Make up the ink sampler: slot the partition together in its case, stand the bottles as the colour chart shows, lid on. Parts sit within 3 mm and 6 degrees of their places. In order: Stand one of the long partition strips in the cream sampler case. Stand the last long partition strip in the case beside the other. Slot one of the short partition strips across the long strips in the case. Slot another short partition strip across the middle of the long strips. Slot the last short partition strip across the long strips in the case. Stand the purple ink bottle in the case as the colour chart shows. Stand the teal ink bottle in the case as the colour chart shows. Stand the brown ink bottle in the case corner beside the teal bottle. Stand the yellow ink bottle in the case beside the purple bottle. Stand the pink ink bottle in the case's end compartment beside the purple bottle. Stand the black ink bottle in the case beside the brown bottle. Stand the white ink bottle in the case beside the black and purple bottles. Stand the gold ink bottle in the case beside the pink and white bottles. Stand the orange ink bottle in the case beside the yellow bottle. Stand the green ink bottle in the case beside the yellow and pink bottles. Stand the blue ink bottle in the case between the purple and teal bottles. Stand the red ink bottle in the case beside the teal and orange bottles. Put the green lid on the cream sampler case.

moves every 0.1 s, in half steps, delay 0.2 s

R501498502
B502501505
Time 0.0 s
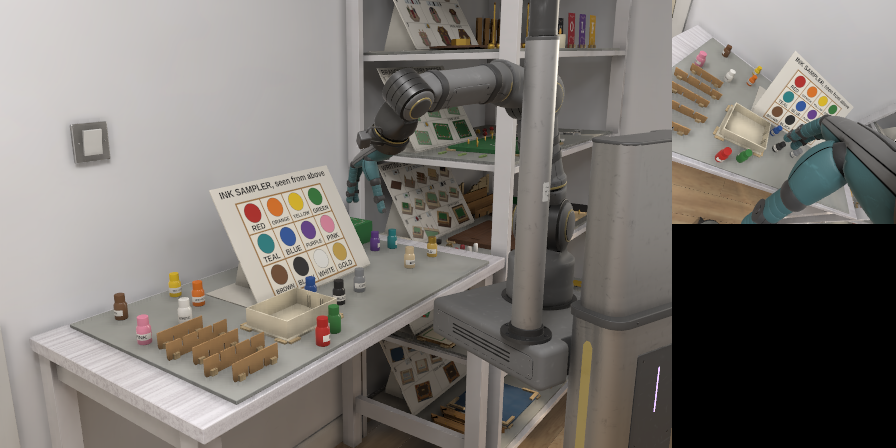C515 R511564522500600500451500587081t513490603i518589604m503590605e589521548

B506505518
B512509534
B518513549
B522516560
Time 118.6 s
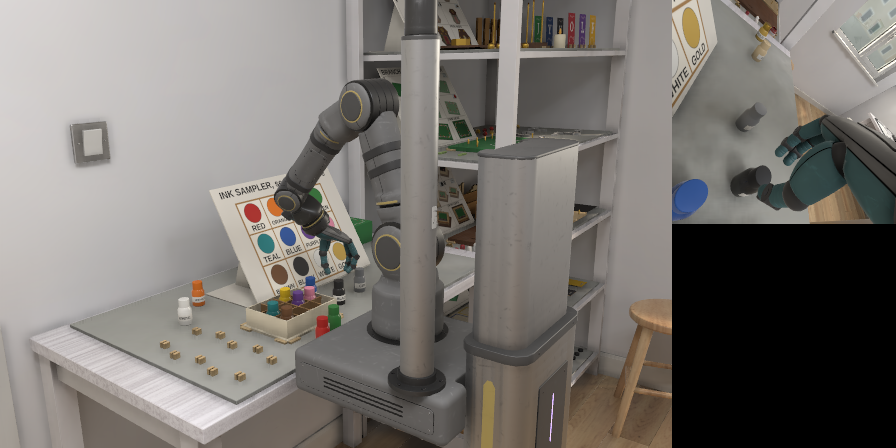C515 R498620598500600500593500536034t513516605i518562605m503563605e513523540

hold
R500512500t500504500i500497500m500497500
R498522500t500506500i500491500m500491500
R498532501i500495500m500495500
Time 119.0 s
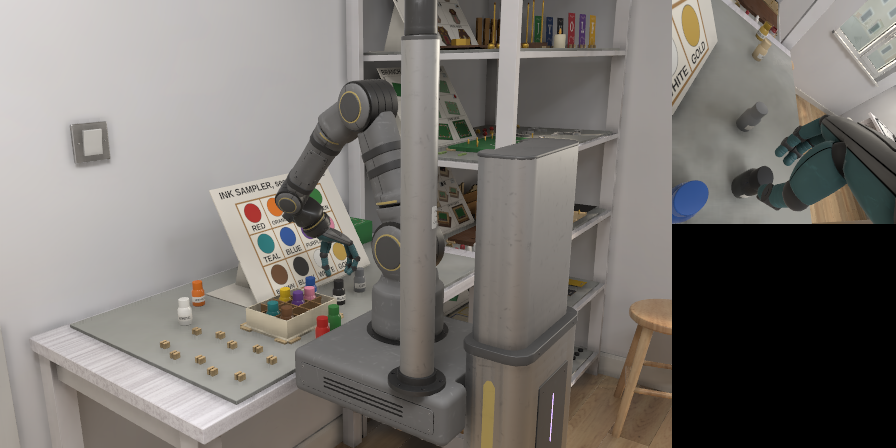C515 R498621599500600500593500536034t513516605i518562605m503563605e513523541

R500532502t500505500i500494500m500494500
R500524502t500505500i500496500m500496500
R500514500
Rt500503499i500498499m500499499
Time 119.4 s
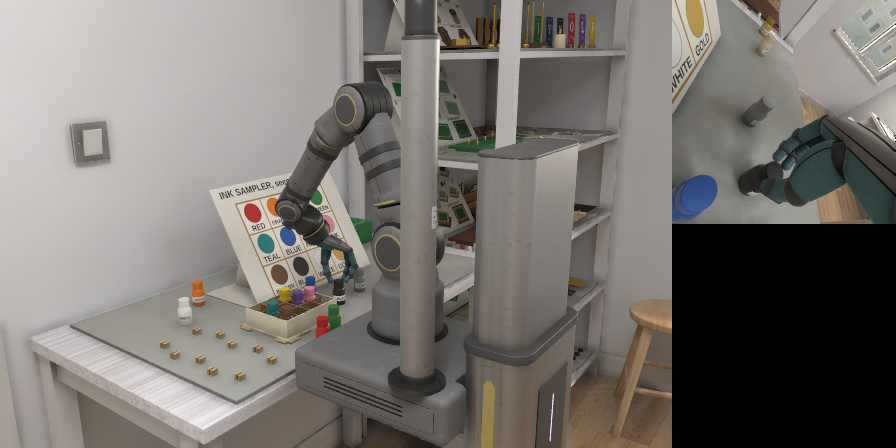C515 R498625599500600500593500536020t513522605i518555606m503555606e511525543

R500500500t500507497i499495498m500498498
R500486500t501512496i499492497m500496498
R498468500
R492438490t500508498i500495498
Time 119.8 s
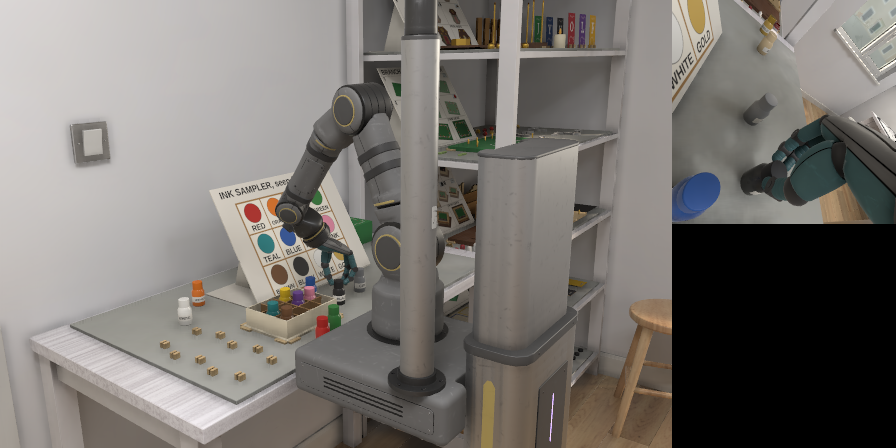C515 R498626598500600500593500536017t513524604i518553605m503554605e510525543

R484414475i500495499m501497499
R468406446
R454414420t500509498i499494499
R441434398t501511497i499493498m500496499
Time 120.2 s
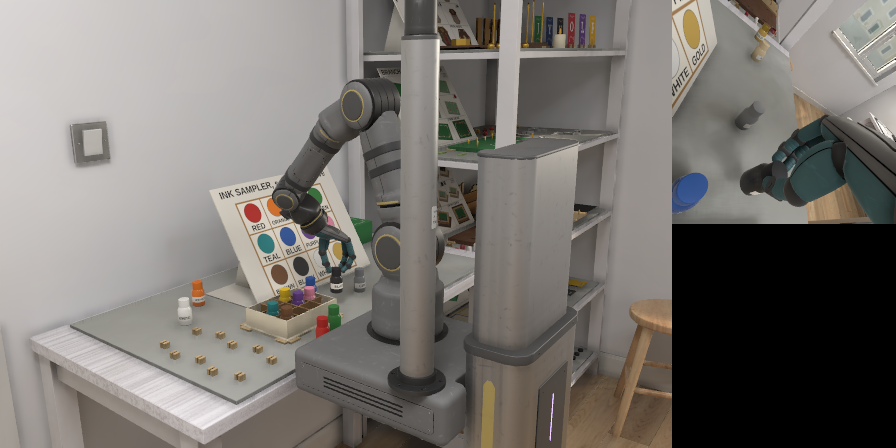C515 R496616596500600500593500536017t513524604i518553605m503554605e514523539

R434454388t501512497i499492498m500495499
R429472383
R430486385m500495498
R440514402
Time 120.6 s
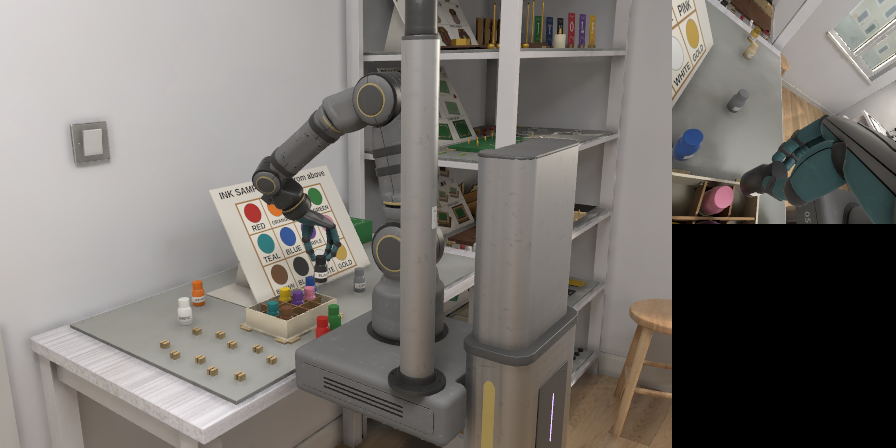C515 R487606580500600501593500536016t513525604i517553605m503554605e520520530

R455540425
R473554454
R486552476
R494536490
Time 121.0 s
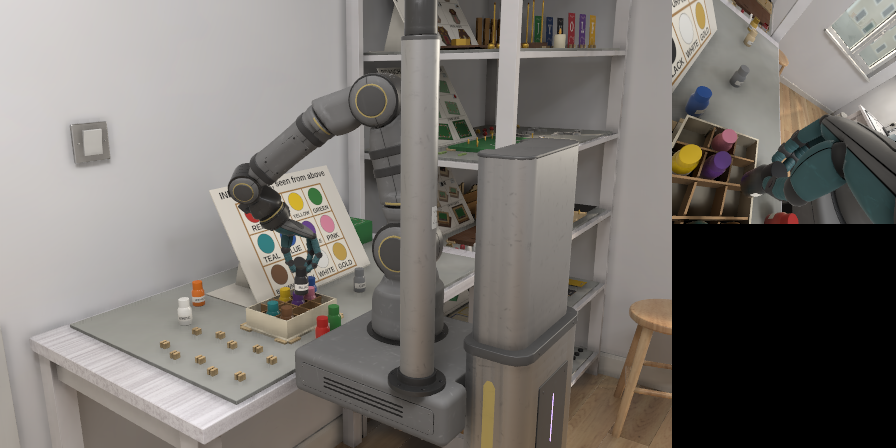C515 R478608565500600501593500536016t513524604i517552605m503554605e517520529

R499518498t501510497i500494498m501497499
Rt501508498i500496498
Rm500497499
hold
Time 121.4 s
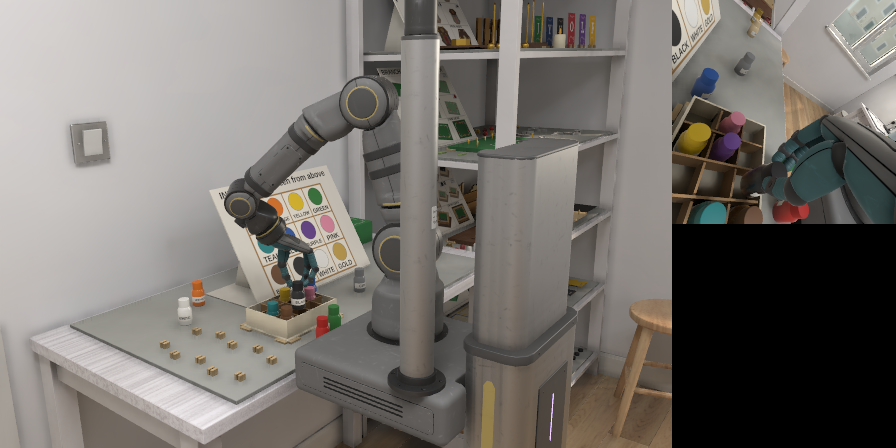C515 R477614563500600500593500536016t513524604i518553605m503554605e513521530

Rt500508498
R501506502
R503518503
R503534503
